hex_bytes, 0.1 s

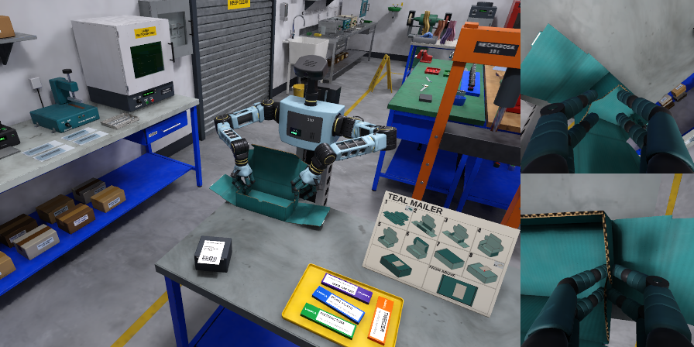R -56 895 1359, 11 99 -5, -88 12 45, 0, tips 19 -2 128, 19 12 128, -19 6 126, -19 -8 129. L 185 802 1184, -37 92 11, -89 -32 -32, 25, tips 18 21 131, 19 -21 131, -19 -20 131, -19 21 131. Base. Camera 950, 1 51 86, 100 -2 0

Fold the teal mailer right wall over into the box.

802805801800800800FFF8008008008008008008008008008008008008576B07D875D78F9CFD778007E680080081A80080081B8008007E1801800800800
